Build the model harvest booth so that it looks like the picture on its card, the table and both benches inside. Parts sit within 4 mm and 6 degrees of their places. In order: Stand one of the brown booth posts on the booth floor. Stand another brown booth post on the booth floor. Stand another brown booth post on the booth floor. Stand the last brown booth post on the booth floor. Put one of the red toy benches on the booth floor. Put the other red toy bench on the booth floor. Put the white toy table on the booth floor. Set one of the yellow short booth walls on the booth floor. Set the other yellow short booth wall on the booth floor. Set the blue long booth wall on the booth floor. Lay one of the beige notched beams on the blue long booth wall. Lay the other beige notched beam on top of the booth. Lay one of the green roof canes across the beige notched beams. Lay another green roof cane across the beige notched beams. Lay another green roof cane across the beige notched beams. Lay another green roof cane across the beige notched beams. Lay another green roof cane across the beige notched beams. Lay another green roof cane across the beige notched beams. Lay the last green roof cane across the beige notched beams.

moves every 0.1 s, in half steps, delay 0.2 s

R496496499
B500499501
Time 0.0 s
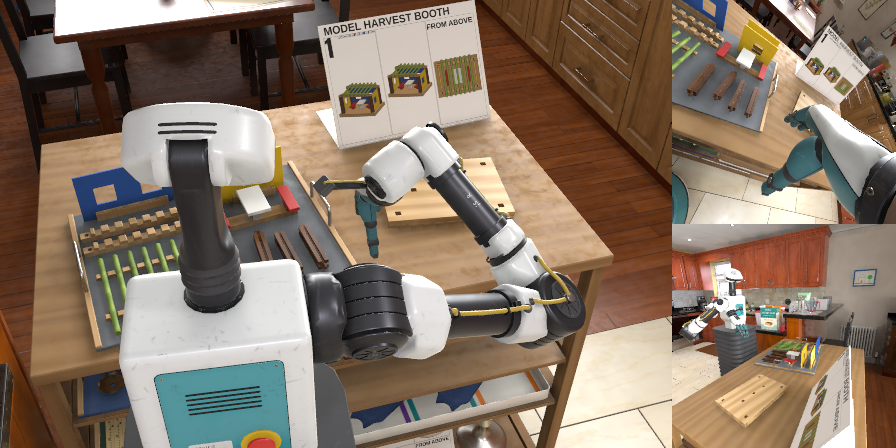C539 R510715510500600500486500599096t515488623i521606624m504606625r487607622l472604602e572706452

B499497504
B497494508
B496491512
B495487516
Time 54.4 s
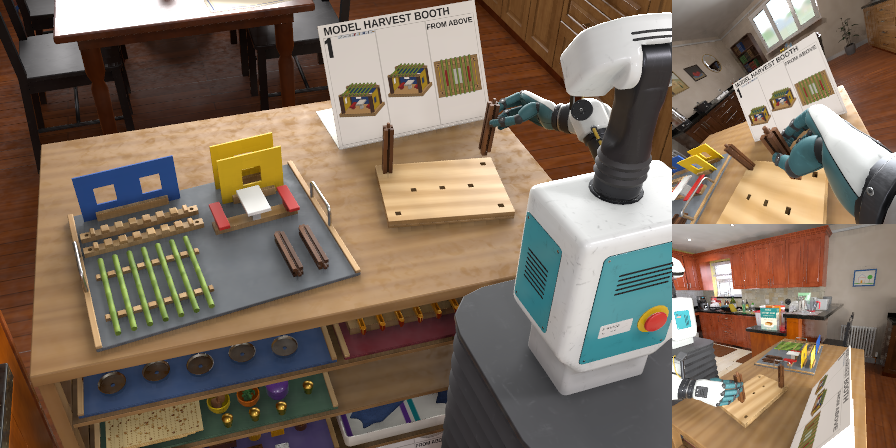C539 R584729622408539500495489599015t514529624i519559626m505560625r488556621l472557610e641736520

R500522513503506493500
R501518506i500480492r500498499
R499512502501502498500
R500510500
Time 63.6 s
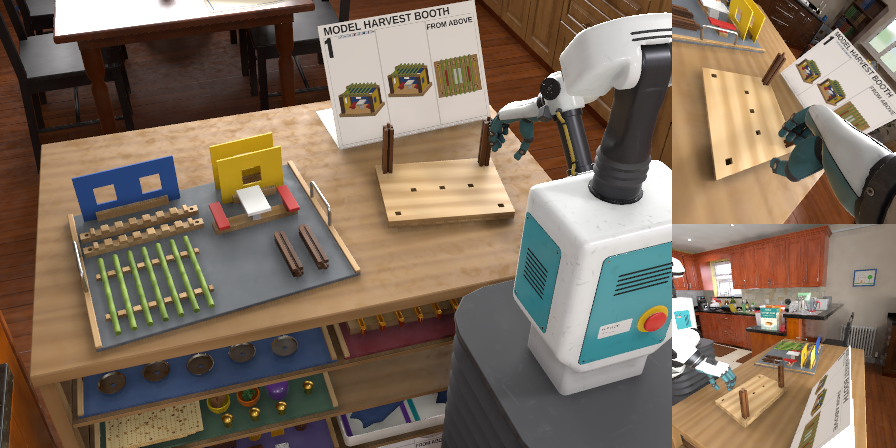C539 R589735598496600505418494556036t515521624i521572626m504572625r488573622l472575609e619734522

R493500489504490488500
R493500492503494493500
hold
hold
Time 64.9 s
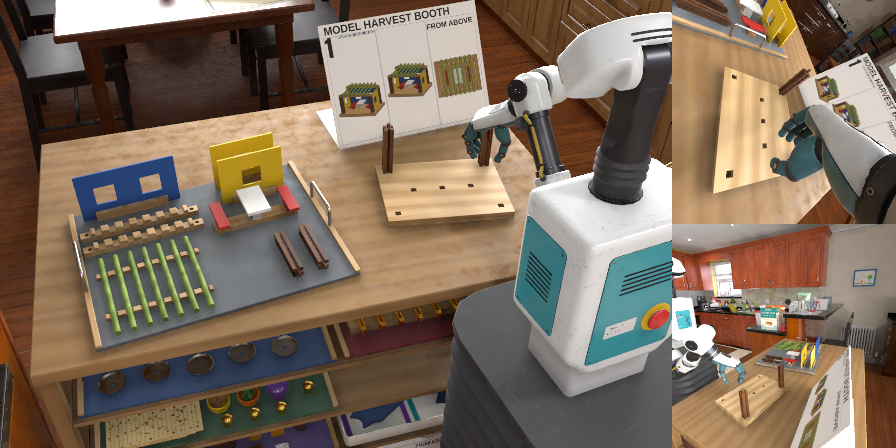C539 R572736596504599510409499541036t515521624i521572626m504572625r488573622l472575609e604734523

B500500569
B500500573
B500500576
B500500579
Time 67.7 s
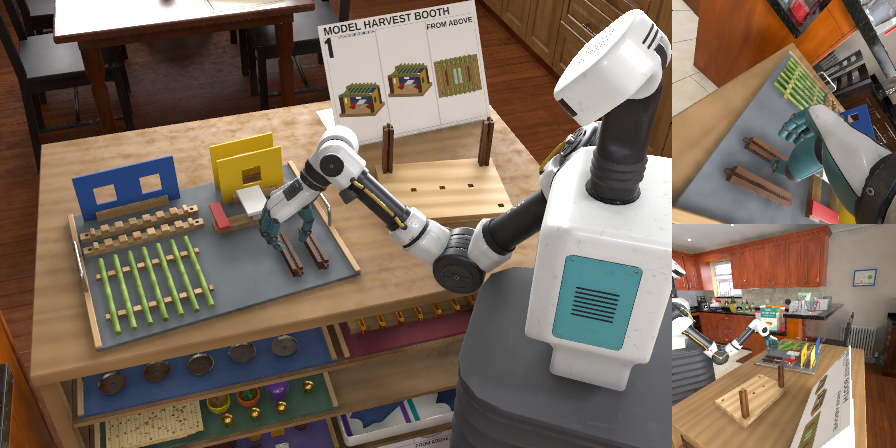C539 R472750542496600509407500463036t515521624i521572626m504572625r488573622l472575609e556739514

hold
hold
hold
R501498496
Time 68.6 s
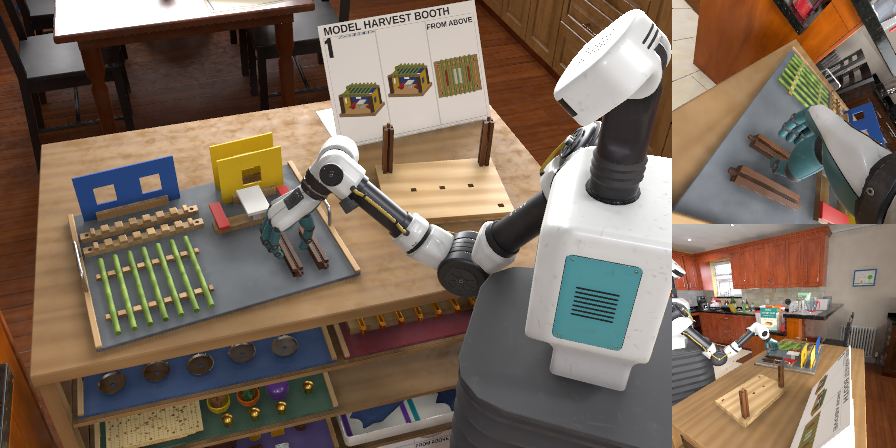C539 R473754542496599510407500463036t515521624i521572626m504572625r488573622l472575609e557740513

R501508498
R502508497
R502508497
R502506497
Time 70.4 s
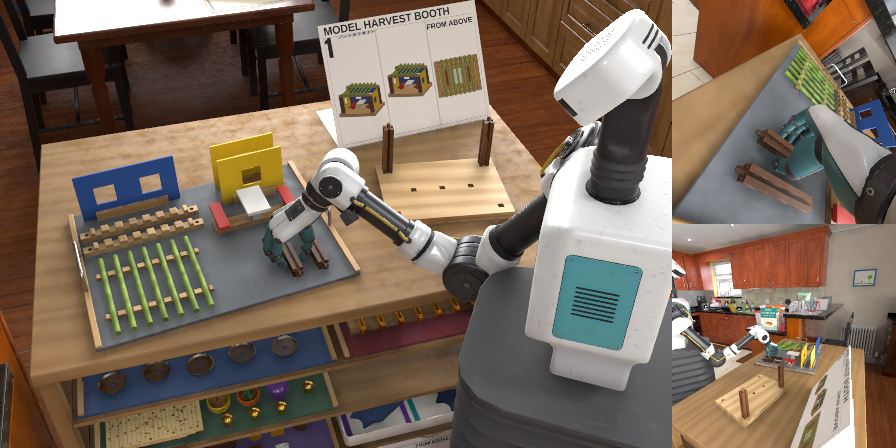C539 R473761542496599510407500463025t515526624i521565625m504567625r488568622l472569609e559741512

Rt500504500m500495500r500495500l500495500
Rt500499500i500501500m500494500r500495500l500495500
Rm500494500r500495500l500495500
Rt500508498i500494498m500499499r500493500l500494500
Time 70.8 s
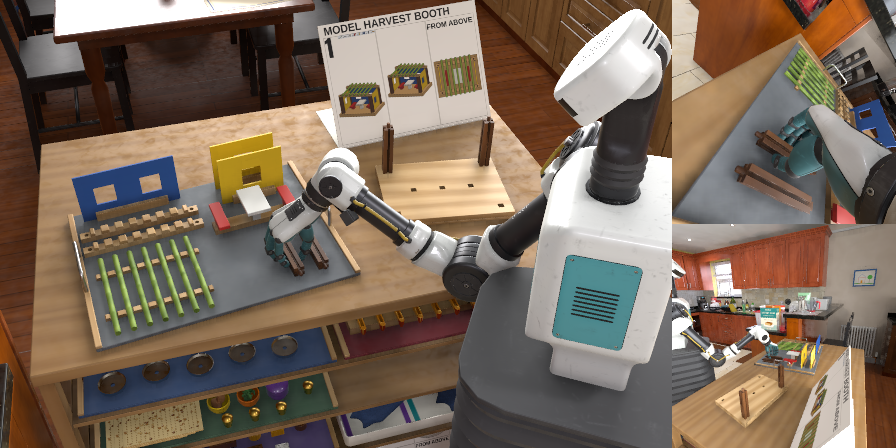C539 R473760542496599510407500463020t515527625i521562626m504562626r487562622l472563609e559741512

Rt501522494i499488497m501498498
Rt503531489i499483495m501496497r500496498
Rt503532488i499482494m500494497r501494498
Ri499481493m500492497r501493497l500499500
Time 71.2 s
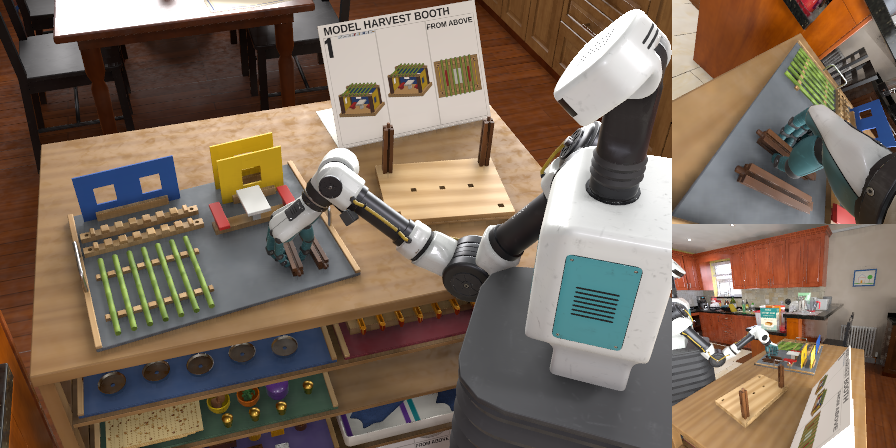C539 R473760542496599510407500463016t516530624i521561626m504561625r487559622l472557609e559741512

Rr501494498
R500498497i500481492
Rm501493497
R500500497
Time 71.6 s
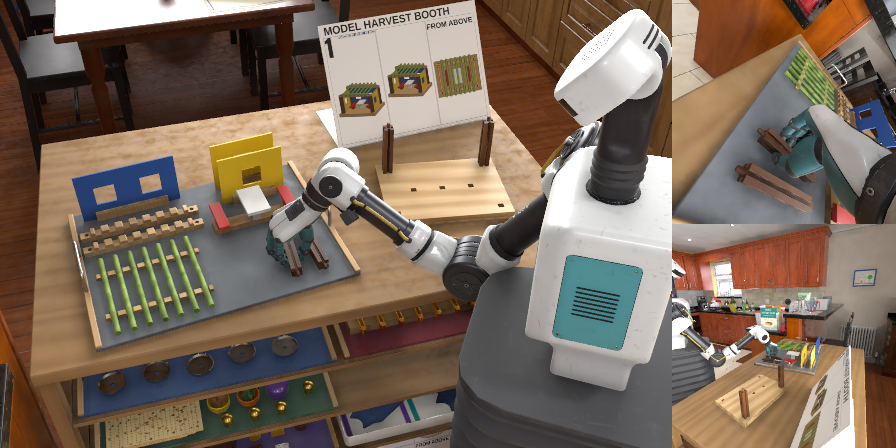C539 R473760542496599510407500463015t516530624i520560626m504560625r487558622l472557609e559741512

hold
hold
R501496496
R501492496t501531487m500494497
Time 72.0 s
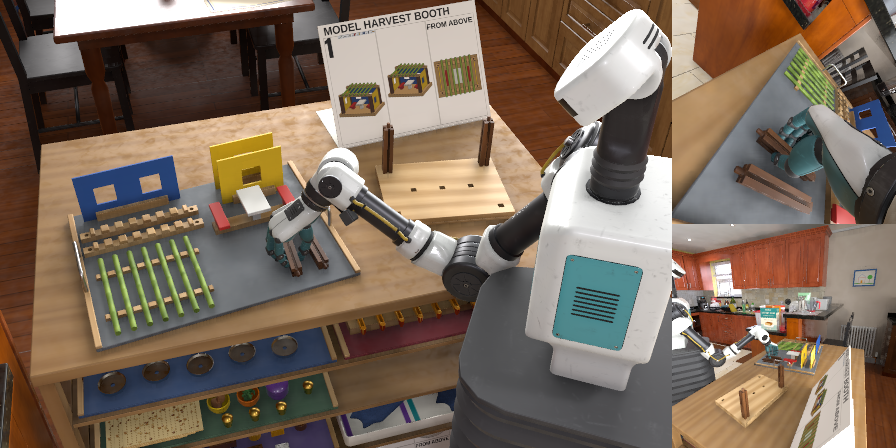C539 R472760542496599510407500463015t517529624i522560626m505560625r488558622l472556609e559741512

R501482496
R502470494
R505458491
R504450488499500502500
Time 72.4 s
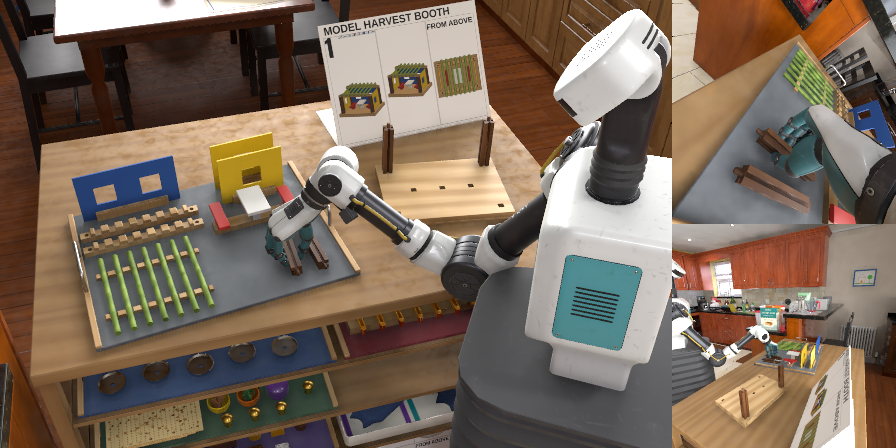C539 R472757542496599510407500463015t517530624i522560626m505560625r488558622l472556609e558741512

R503446487496502502500
R501444486492504501500
R500452487488506503500
R500458487483510505500
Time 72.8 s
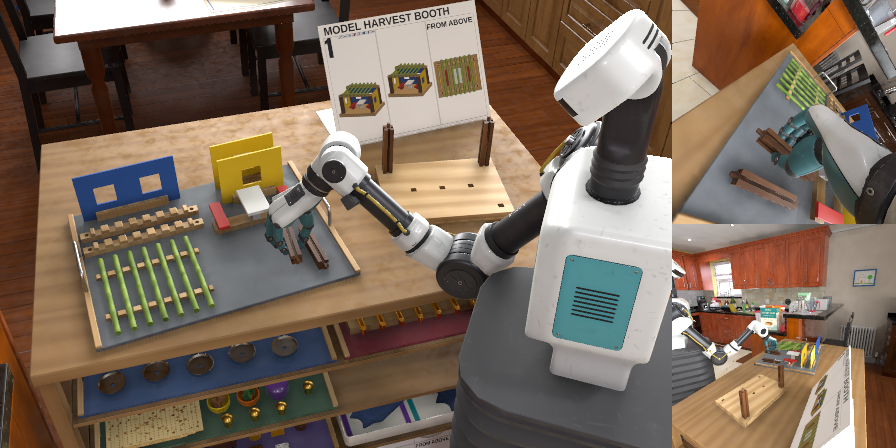C539 R473746539495600506406497465015t517530624i522560626m505560625r488558622l472556609e555739512

R500470487479512507500t500530487r501494497
R500476487477514507500
R503482487474514507500
R500482487473514509500
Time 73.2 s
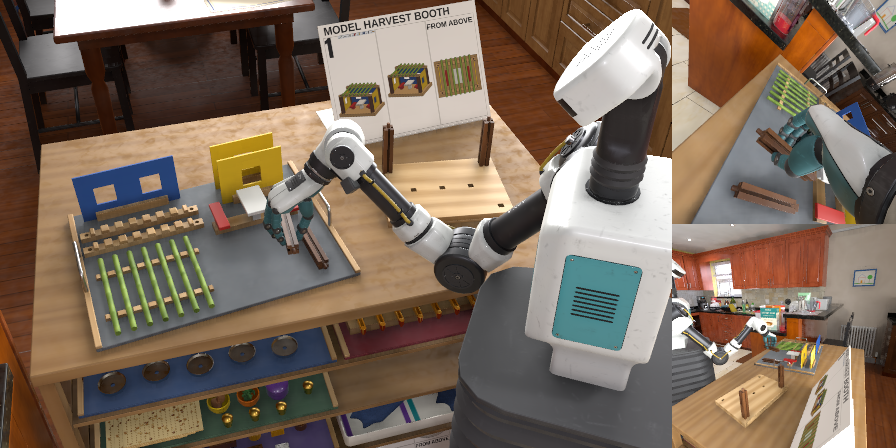C539 R472741537491599493404489473015t517530624i522560626m505560625r488558622l472556609e556739515

R500484487473514509500
R500484487474514507500
R500484487474514507500
R499484489473516509500
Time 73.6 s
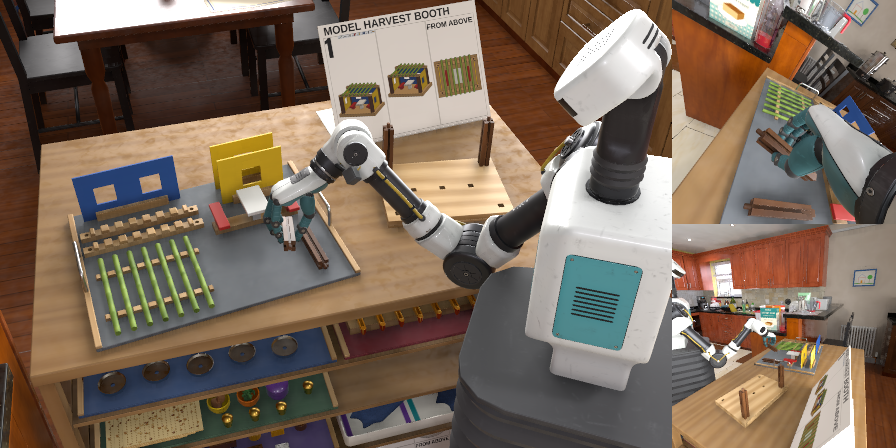C539 R472737534483595475403480486015t516530624i522560626m505560625r488558622l472556609e561740520

R499484489473516509500
R502484488473514509500
R501484486473514509500
R503486484474514507500
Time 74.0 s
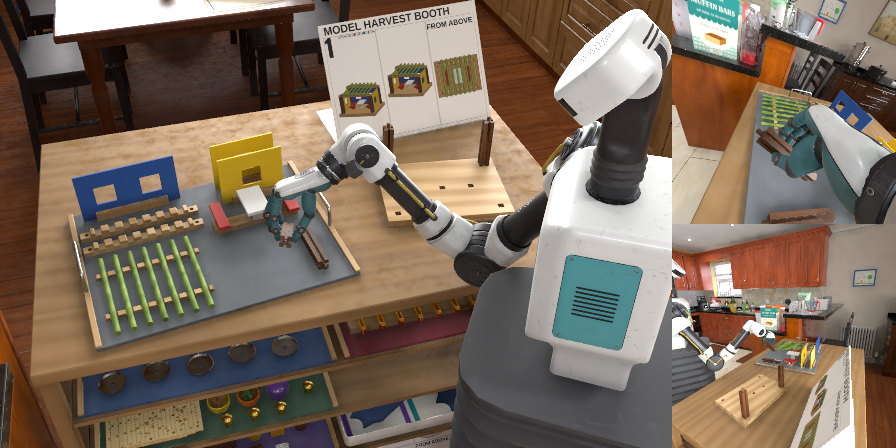C539 R471734531474587459404472502015t516530624i522560626m505560625r488558622l472556609e567742522

R501486486474514507500
R503486487474514507500t500530488i497480492m500495498r500495498
R503484487473516509500
R501486486473516509500
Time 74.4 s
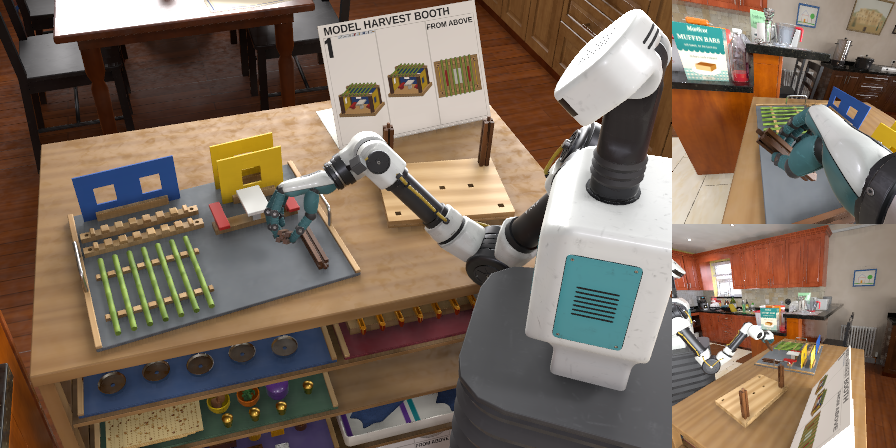C539 R471731528464576446407469518015t516530624i521560626m505560625r488558622l472556609e573745522

R501486486474514507500
R501486486474514507500
R501486486473514509500
R501484486474516510500
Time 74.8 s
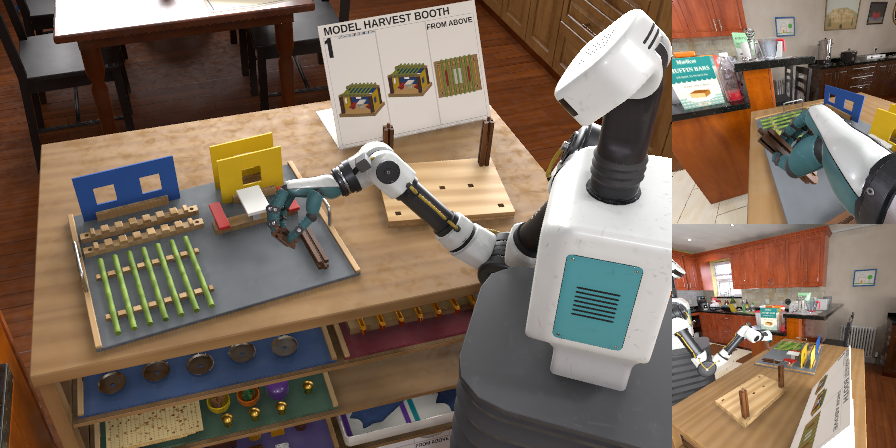C539 R471728526454562436411470535015t515530624i518561626m504560625r487558621l472556609e578747519

R498486486475516508500
R498486486474514507500
R500486484473514509500
R501488483473514509500
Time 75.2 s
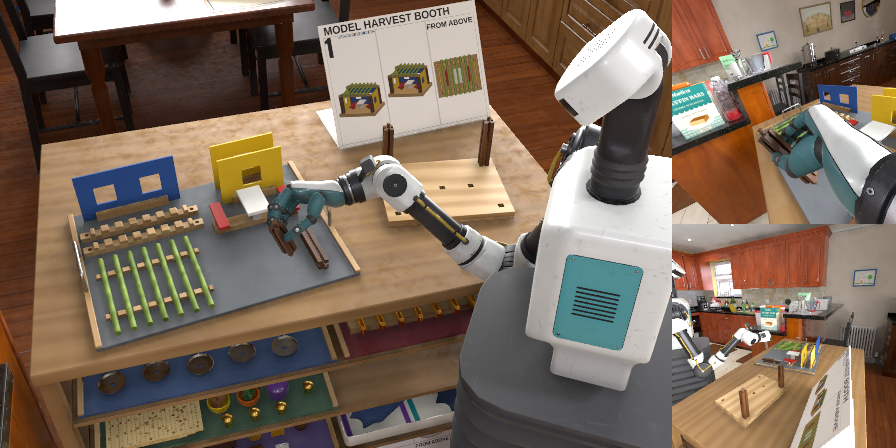C539 R470725523443545431418472550015t515530624i518561626m504560625r487558621l472556609e581750513

R501488483474514507500
R501488483474514507500t500529489
R501488483474514507500
R500490484477514507500
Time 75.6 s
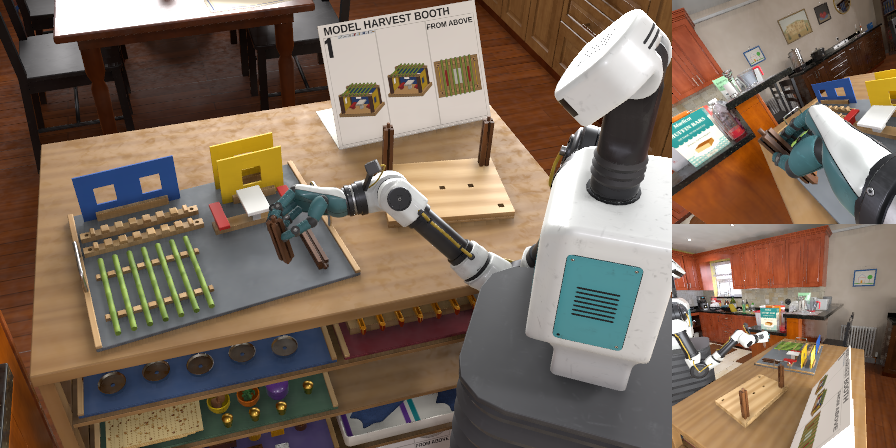C539 R470722520433527431425479563015t515530624i518560626m504560625r487558621l472556609e583752503

R500490490485510506500
R499494494492504504500
R500496497
Ri502479491m500495498
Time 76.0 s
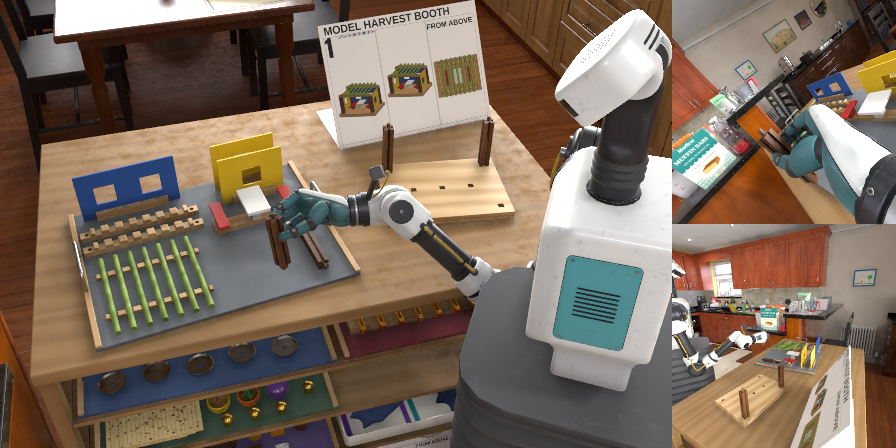C539 R469721518428516433431485571015t515530624i518560626m504560625r487558621l472556609e584752495

hold
hold
Rt500530488i498482492 B500500498
B500500489
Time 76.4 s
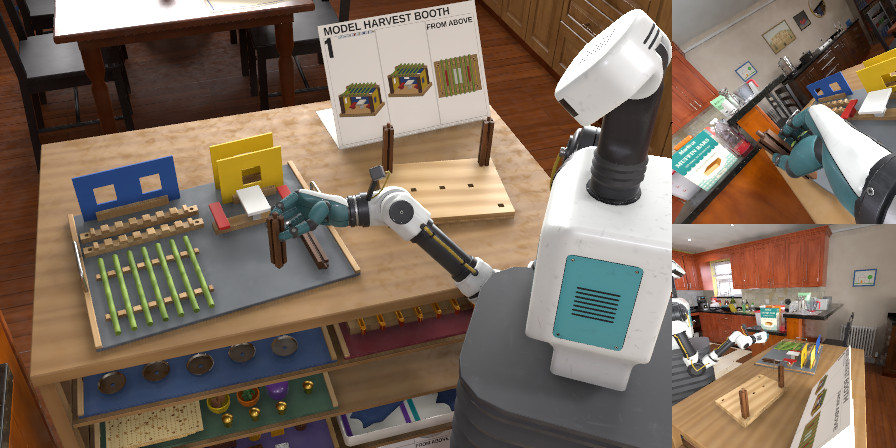C539 R469721518428516433431485571015t515529624i523559625m504560625r487559622l472556609e584752495

B500500476
B500500463
B500500451
B500500442
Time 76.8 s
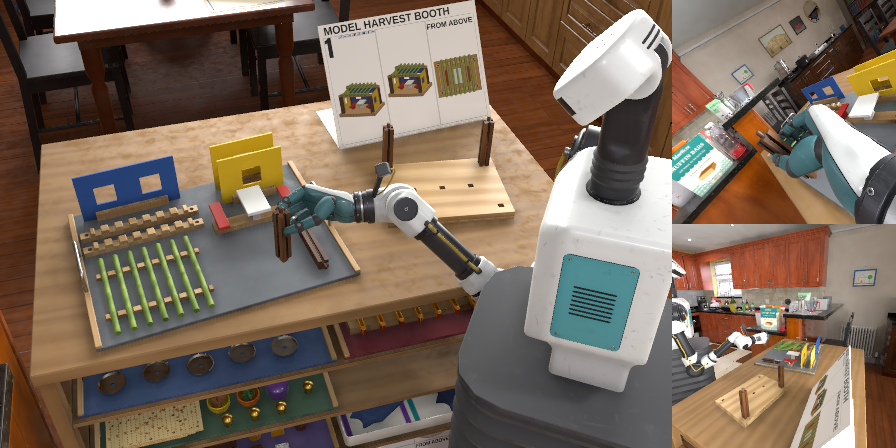C539 R476721528422516439437485576015t514529624i522559625m504560625r487559622l472556609e587752495

B500500435
Rt502530488 B500500429
B500500425
B500500426
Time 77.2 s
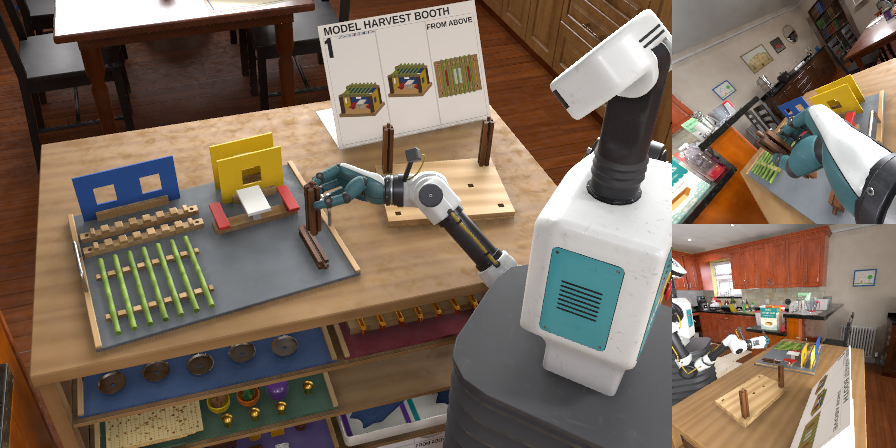C539 R491721547413516454452485586015t514529624i522559625m504560625r487559622l472556609e595752495

B500500427
B500500430
B500500437
B500500446
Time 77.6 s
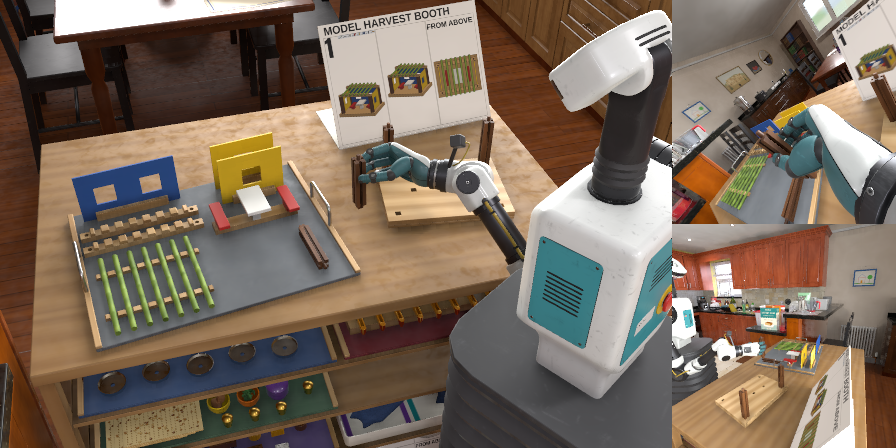C539 R515721566405516474472485595015t514529624i522559625m504560625r487559622l472556609e605752492

B500500455
B500500467
B500500480
hold
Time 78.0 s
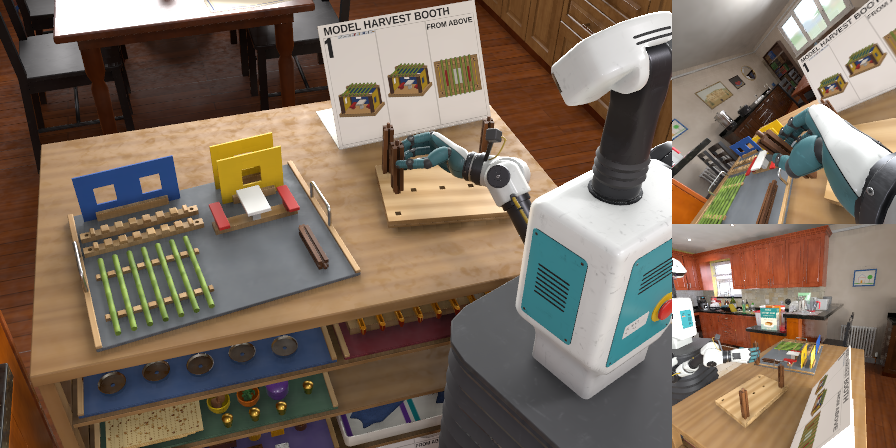C539 R531721575402516488485485598015t514529624i522559625m504560625r487559622l472556609e610752489

hold
B500500500
R503498500t503530488i498481492r501493497 B500500501
R509496502500502500500 B500500504
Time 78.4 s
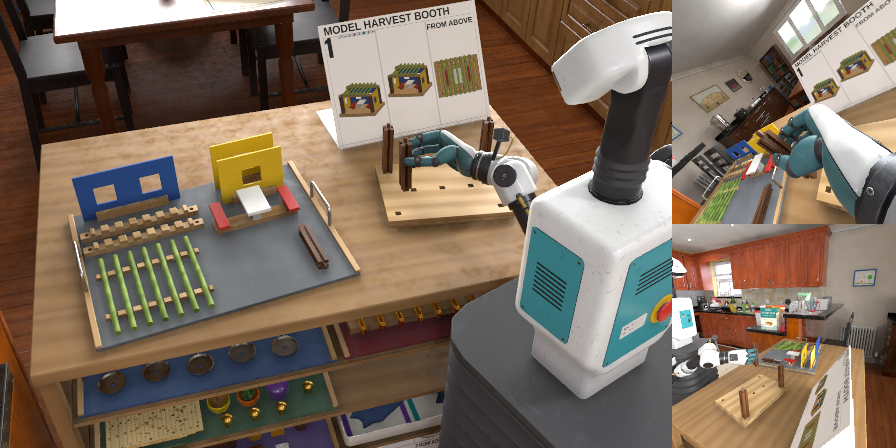C539 R533721576402516489487485598015t514529624i522559625m504560625r487559622l472556609e611752489

R515496504500504500500 B500500509
R522498508500506500500 B500500513
R528498510500506500500r501495498 B500500516
R532498511500508500500 B500500518
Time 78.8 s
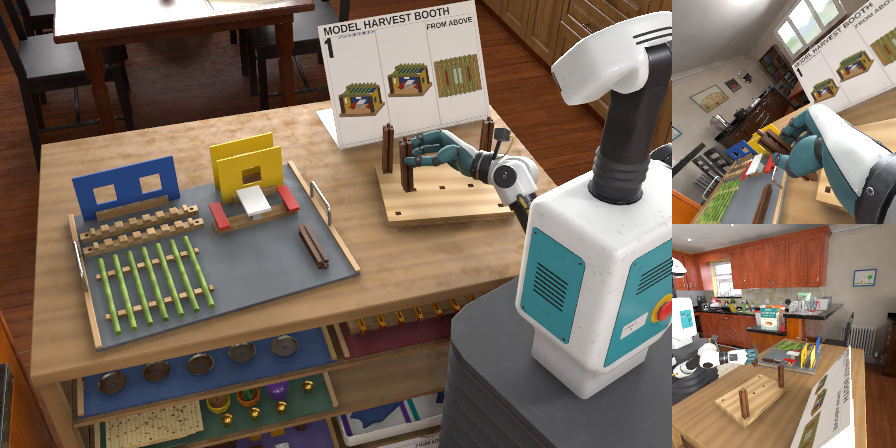C539 R533721576402516489487485598015t515529624i520560625m504560625r488558621l472556609e613752490

R534498512500508500500 B500500520
R534496512500508500500 B500500521
R534496512500508500500 B500500520
R532498511500508500500 B500500518
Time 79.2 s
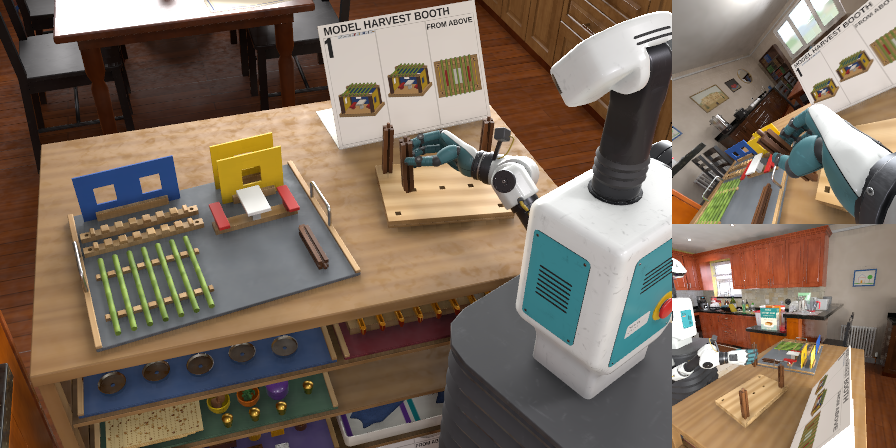C539 R533721576402516489487485598015t515529624i520560625m504560625r488558621l472556609e619753493

R527498508500508500500 B500500516
R521498506500506500500 B500500514
R515496504502504501500 B500500510
R509496502 B500500505
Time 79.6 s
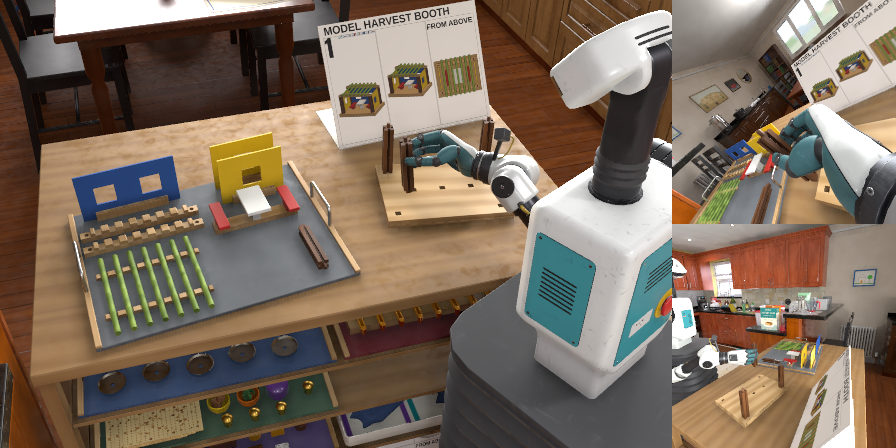C539 R533721576402516489487485598015t515529624i520560625m504560625r488558621l472556609e624753496

hold
hold
hold
R497502500
R496508502499502502500i500480491r500496498
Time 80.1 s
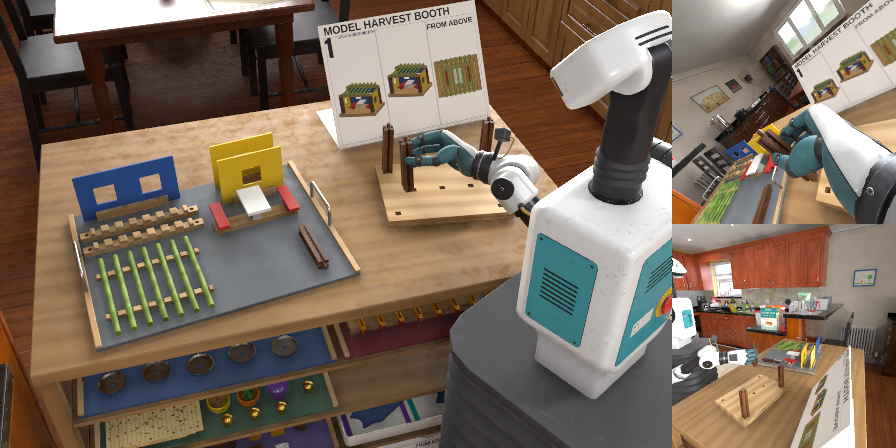C539 R533721576402515489487484598015t515529624i520560625m504560625r488558621l472556609e625752497

R496516505498502503500
R495524506496504505500
R493532509497504507500
R490538510495506509500
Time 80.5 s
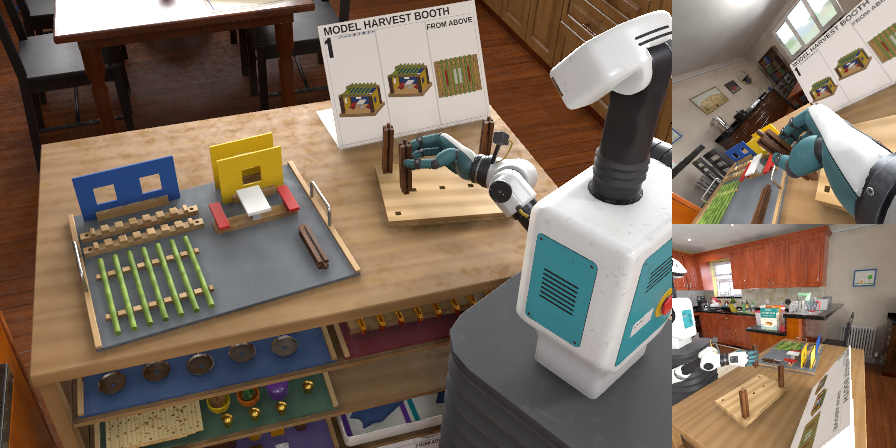C539 R533724577401513491489486598015t515529624i521559625m504560625r487559621l472556609e625753495

R491538508497506507500
R491536505496504505500i499480492m500496499r501496499
R495528503498502503500
R496522502
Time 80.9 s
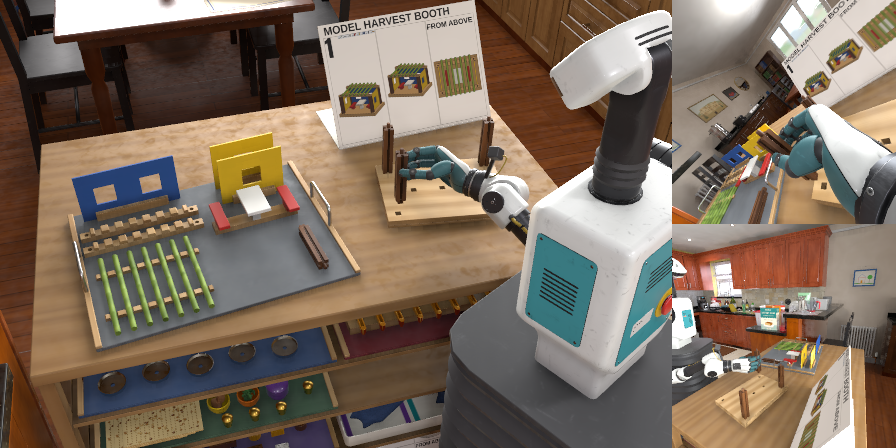C539 R531733580400507494493489599015t515530624i521560626m504560625r488559621l472556609e623753493

R497516500
R498512499
R498508499500500500500
R498504499
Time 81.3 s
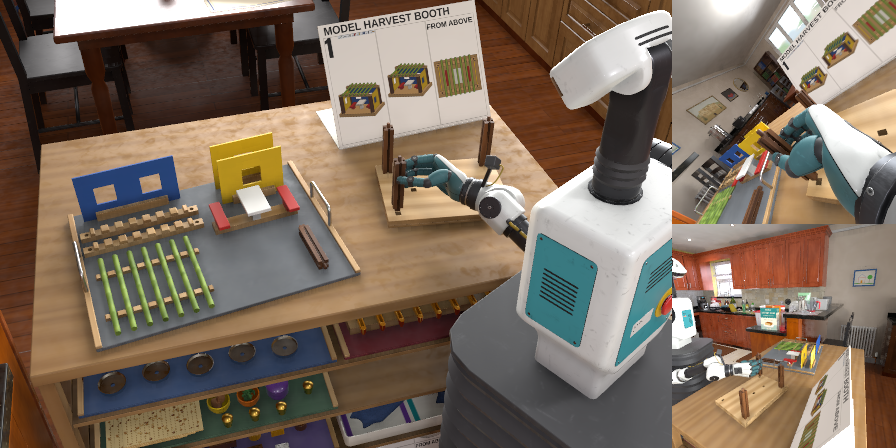C539 R531737580400507494494489599015t515530624i520560626m504560626r488559622l472556609e623753492

hold
R501498498
hold
hold
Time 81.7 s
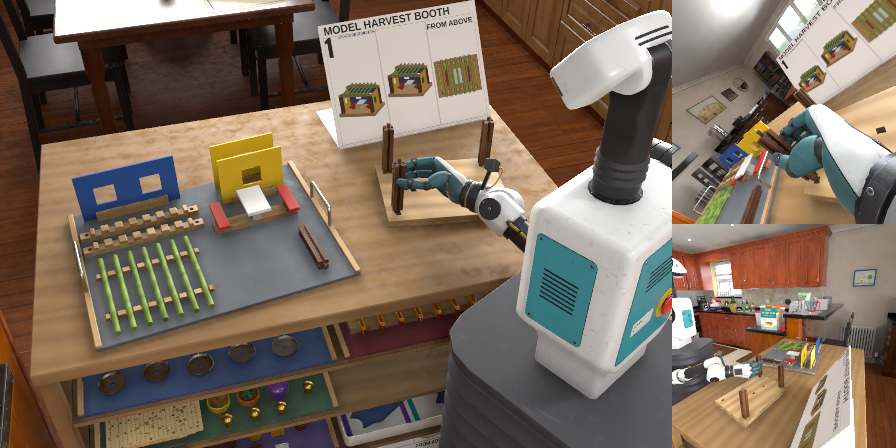C539 R531738580400507494494489599015t515530624i520560626m504560626r488559622l472556609e624753492

hold
R498498496
R498500496
R499502494
R499502494
R500506497
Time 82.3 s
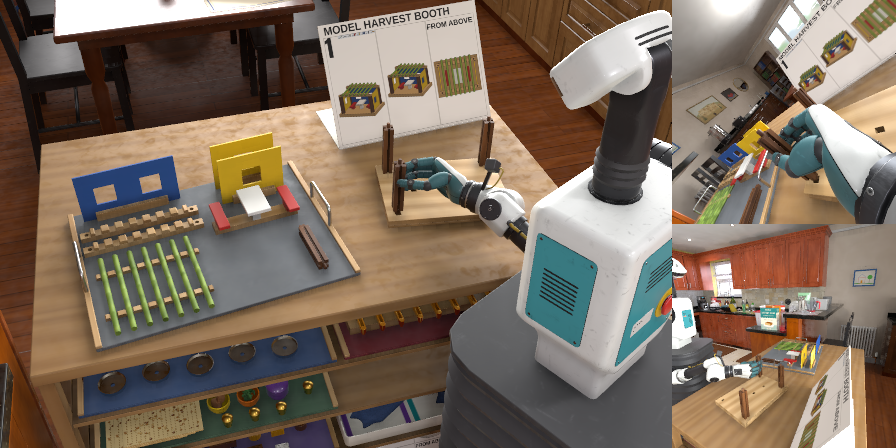C539 R531738580400506494494489599015t515530624i520560626m504560626r488559622l472556609e624753492

R500510497
R498498499
hold
hold
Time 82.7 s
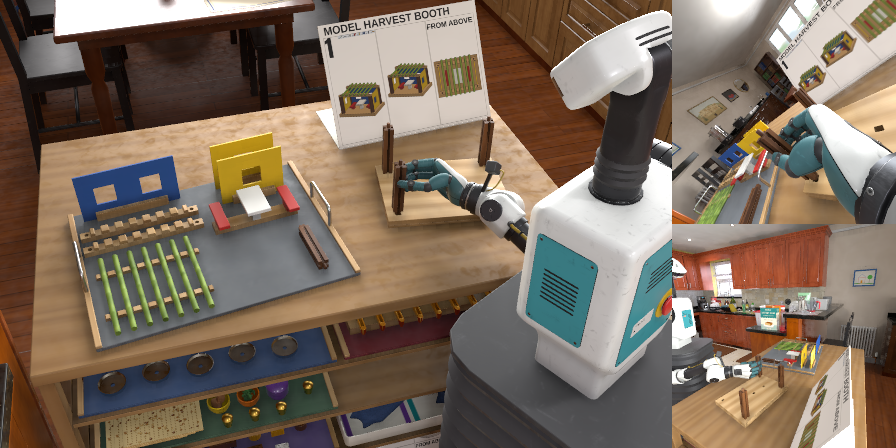C539 R531738579400506494494488599015t516530624i521560626m504560626r488559622l472556609e624753492

hold
hold
hold
hold
R497496498
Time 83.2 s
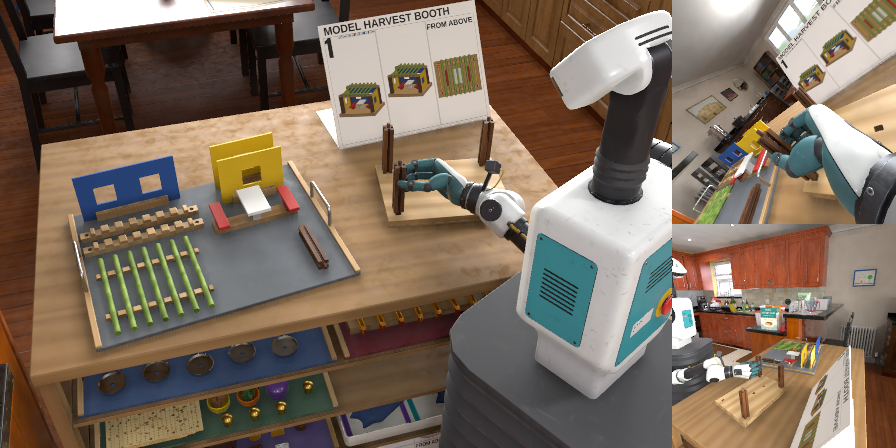C539 R531738580400507494494489599015t515530624i520560626m504560626r488559622l472556609e624753492

hold
R497498498
R497502498t502529489i500479491m500495498
R497504498
R497504498
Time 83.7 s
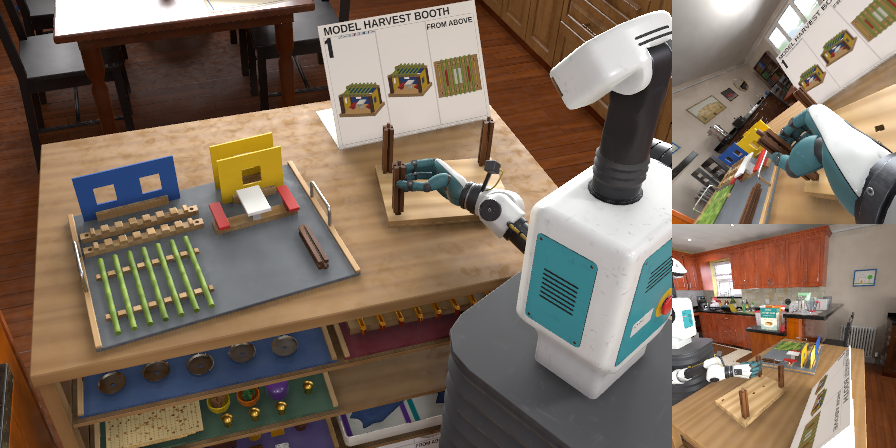C539 R530739579400507494494489599015t517530624i524559626m504560626r488559622l472556609e623753491

R497504498t499530489i495482492
R498506499
R498498499
Ri496480492
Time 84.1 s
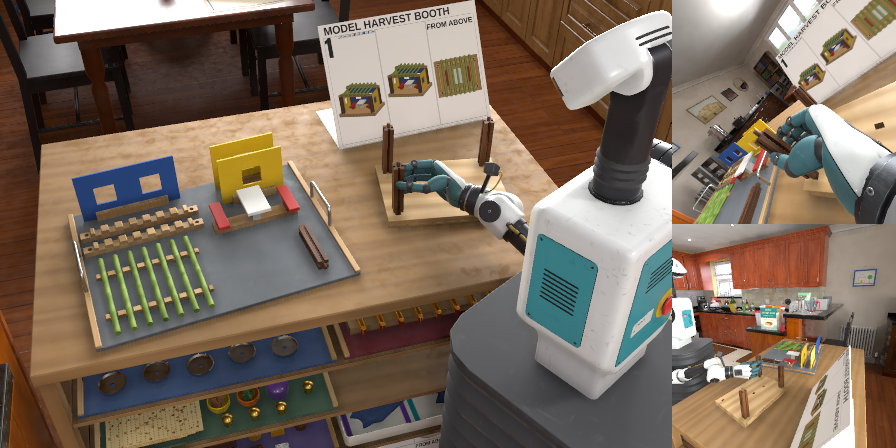C539 R530740579400507494494489599015t517529624i524560626m504560626r488559622l472556609e623753491

hold
hold
Ri500478491
hold
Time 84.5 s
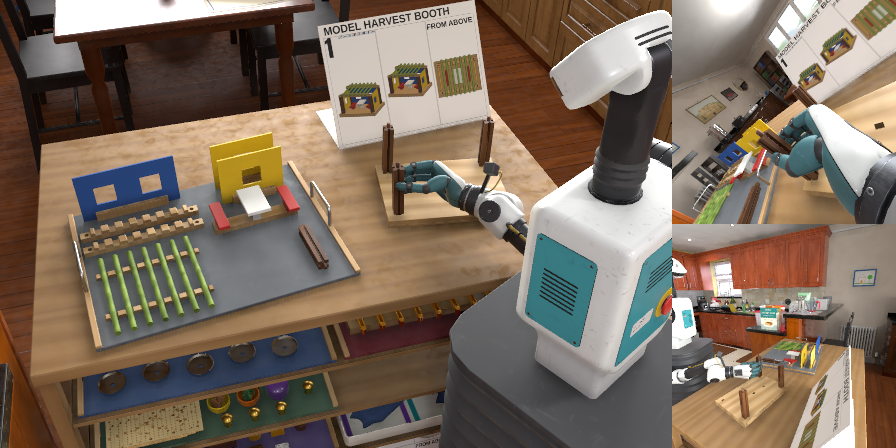C539 R530739579400507494494489599015t515530624i520560626m503560626r488559622l472556609e623753491

hold
R500496500i495482492
hold
R502498501
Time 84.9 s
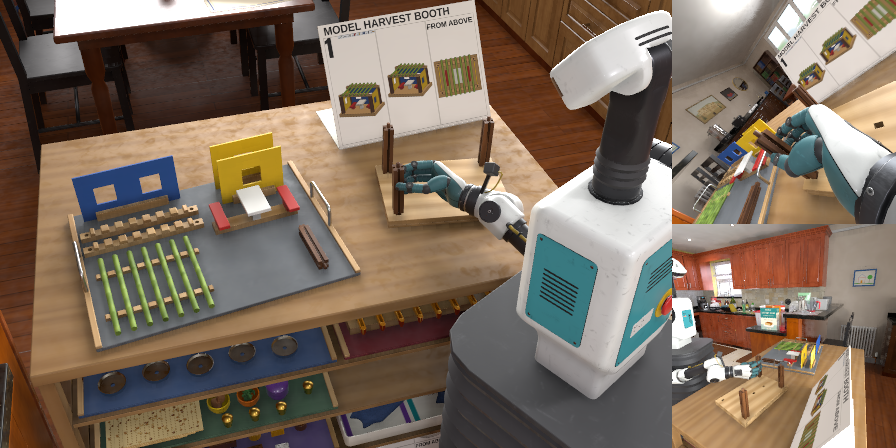C539 R530739579400507494494489599015t517529625i524559626m504559625r488558622l472556609e623753491

R502500501t500530488i497480491
R503502500
R500504500
R498506499
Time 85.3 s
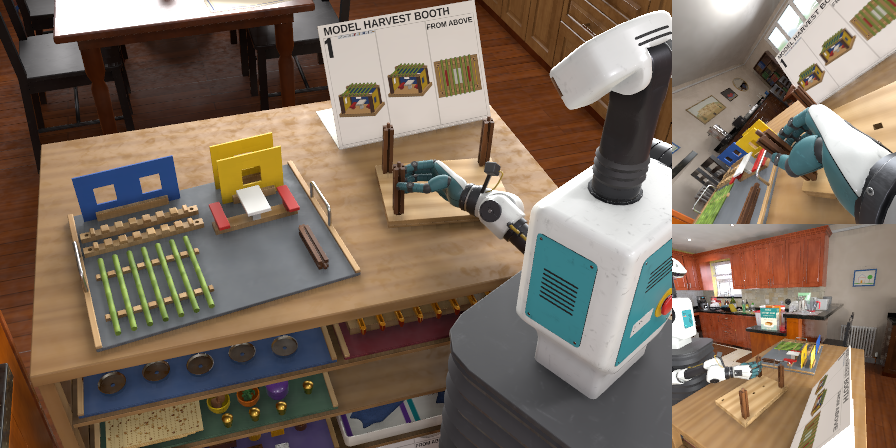C539 R531740580400506494494489599015t515529625i521560626m504560626r488558622l472556609e624753492

R498504499
R500504497
R500504497i499478490
R500506497
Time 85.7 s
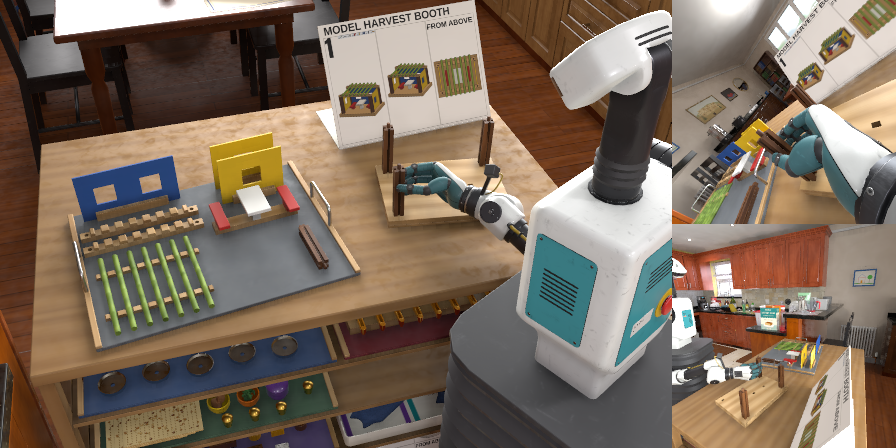C539 R531741580400506494494489599015t515530624i521560626m504560626r488558622l472556609e624753492

R498510499
R498498499500500500500
hold
hold
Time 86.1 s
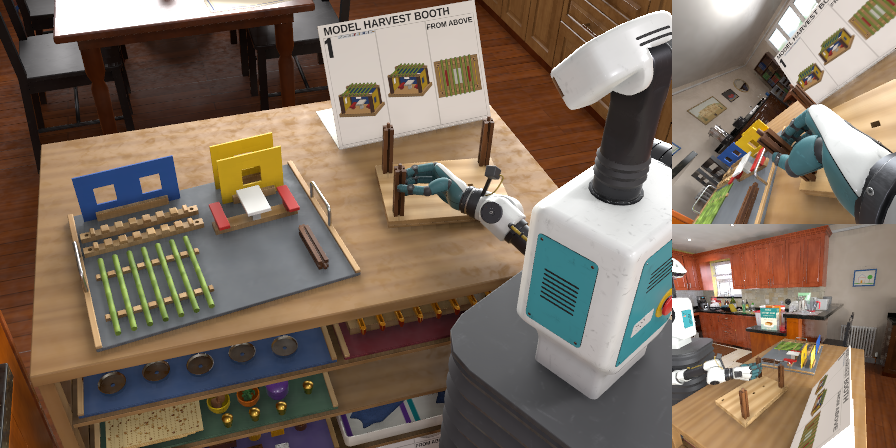C539 R531741580400506494494488599015t515530624i517560625m504560626r488558622l472556609e625753492

hold
Ri503477490r500497499
hold
Rt501522492i504480492m500497498r500498499
R498500499498500499500t501508498i502493498m500499499r500499500
Rt500499500i500501500m500501500r500501500l500501500
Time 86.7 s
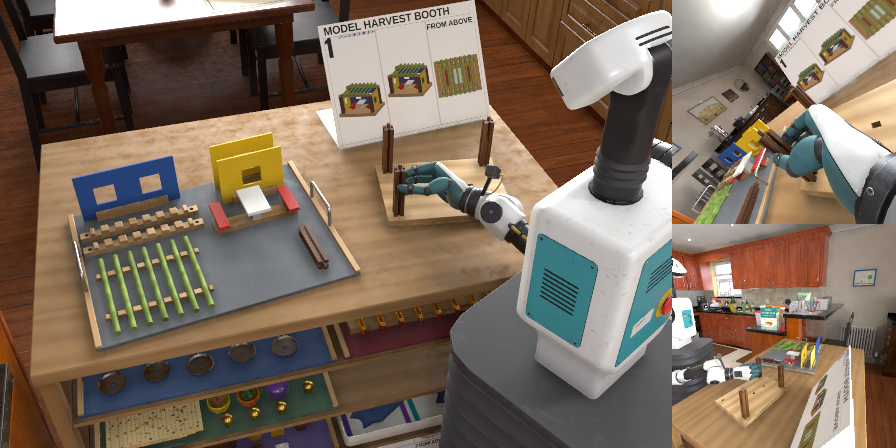C539 R531741580400505494494488599015t514529624i517560625m503560626r488558622l472556609e625753492

Rt499498500i497503500m500503501r500503500l500504500
Rt499496499i498505499m500505500r501504500l500506500
Rt499486499i500517499m500517499r500517500l500519500
Rt500485499i502519499m500517499r500515500l500518501
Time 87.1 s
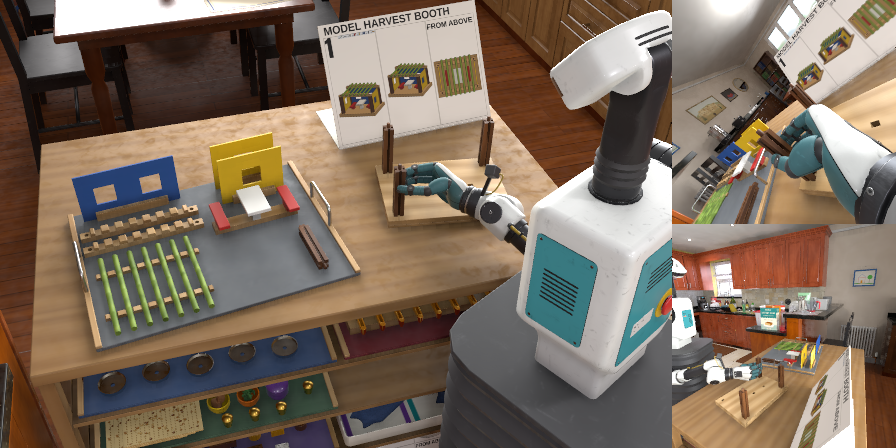C539 R531741580400506494494489599021t515526624i517563625m503563626r488561622l472560609e624753492

Rt500490500i502513500m501510500l500514500
Rt500497500i503504500m501504500r500507500l501508499
Rt500501501
hold
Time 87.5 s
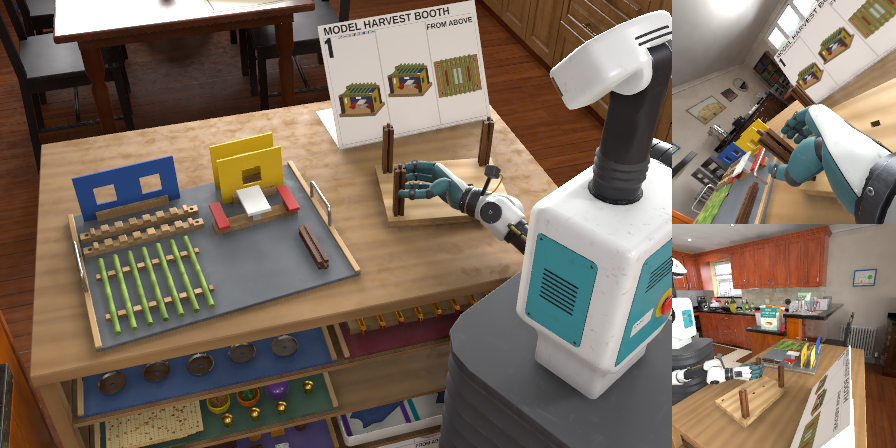C539 R531741580400506494494489599051t515513624i519580625m504578625r488577622l472579609e624753492

Rl500501500
Ri501499500
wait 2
R502496497
R507496498
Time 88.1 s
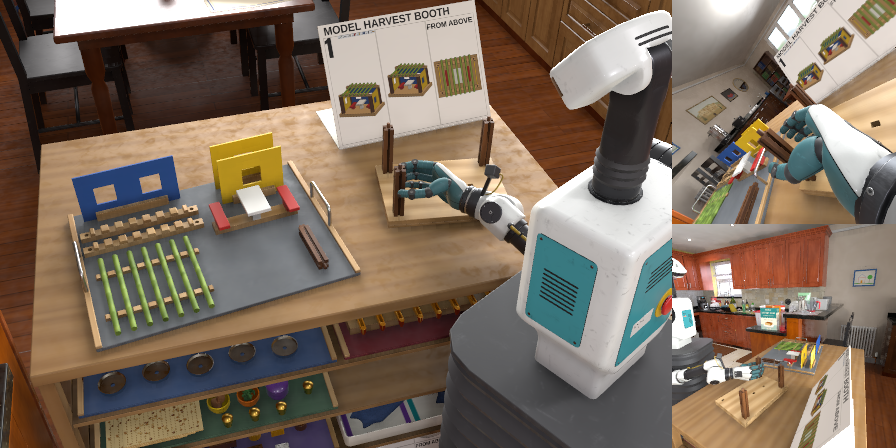C539 R531741580400506494494489599050t515514625i521579625m504579625r488580622l473582609e624753492

R516496500
R523492500
R531486499
R536480500501498498500
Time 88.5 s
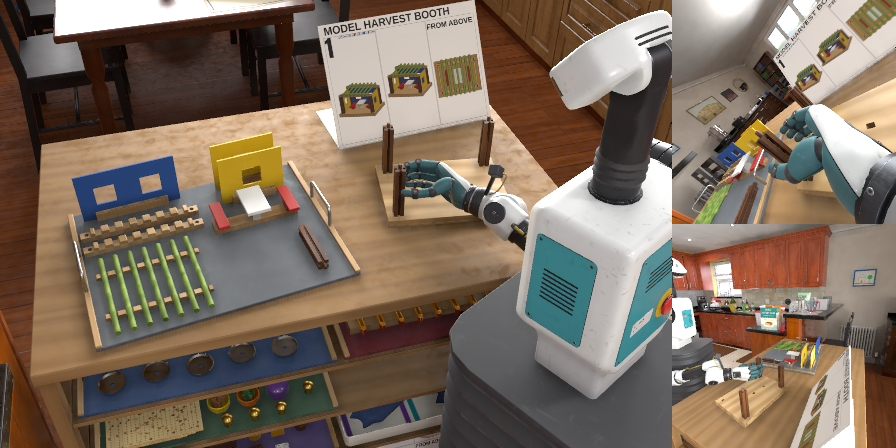C539 R534740580400506494494489599050t515514625i521579625m504579625r488580622l473582609e628753492

R536472500502498497500
R530468501505496494500
R521464499509492492500
R513466500513490487500t500501499r500499500l500499500
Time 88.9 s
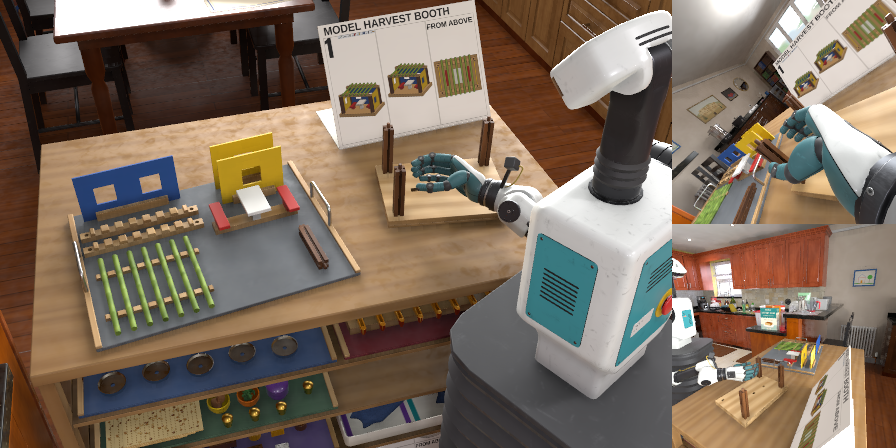C539 R542735580401510492491486599050t515514625i521579625m504579625r488580622l473582609e639750496

R506470499515486484500t500506499i500498500m500499500
R498474499518484481500t500503500i500497500m500497500r500497500l500497500
R496476499520482478500t501508499i500496500
R494478498520482478500t500502500i500496500m500496500r500496500l500496500
